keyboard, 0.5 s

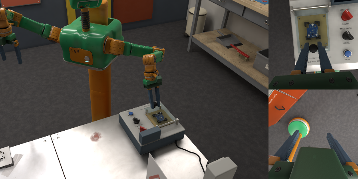R -560 702 1114, 0 100 0, -95 0 31, 80. L 139 867 1003, 18 92 -34, -89 1 -46, 24. Camera 986, 2 61 79, 100 -4 0

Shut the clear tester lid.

R> a1 w1 L> a1 r1 w1 z12
